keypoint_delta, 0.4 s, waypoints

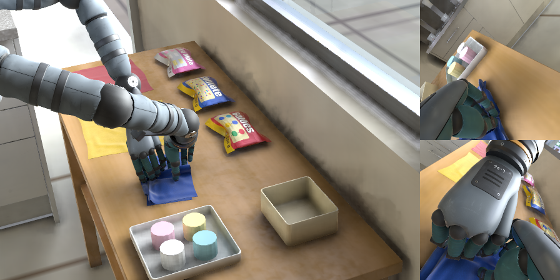R -145 921 1374, -6 100 3, -18 -4 98, 30, tips 15 24 124, 21 69 125, 4 69 125, -13 70 122, -27 72 110. L -214 924 1359, 13 99 -1, -18 3 98, 0, tips 13 -41 125, 21 -54 124, 2 -49 126, -13 -47 122, -28 -49 109. Camera 940, -3 52 85, 100 6 0

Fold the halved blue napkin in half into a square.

R500492500499500504501500495t500500500i500500500m500500500r500500500l500500500 L498506500500499499500499499t506466483i499513494m503511494r500499500l500500500
